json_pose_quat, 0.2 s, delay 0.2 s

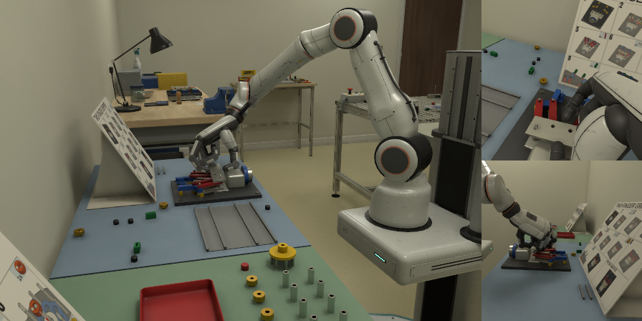R 487 -317 875, 5 44 -90, 100 -7 1, 23, tips 24 34 154, 24 95 156, 9 64 89, -14 61 80, -31 59 72. Base. Camera 765 870 1264, -28 -92 -28, -96 29 -2
{"arm": {"position": [0.487, -0.317, 0.875], "rotation": [0.149, -0.712, -0.664, -0.170], "gripper": 0.023, "thumb": [0.024, 0.034, 0.154], "index": [0.024, 0.095, 0.156], "middle": [0.009, 0.064, 0.089], "ring": [-0.014, 0.061, 0.080], "little": [-0.031, 0.059, 0.072]}, "base": [0.000, 0.000, 0.000]}

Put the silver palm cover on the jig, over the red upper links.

{"arm": {"position": [0.487, -0.317, 0.878], "rotation": [0.149, -0.713, -0.664, -0.171], "gripper": 0.028, "thumb": [0.023, 0.030, 0.155], "index": [0.024, 0.099, 0.156], "middle": [0.009, 0.062, 0.104], "ring": [-0.014, 0.057, 0.091], "little": [-0.030, 0.056, 0.082]}}
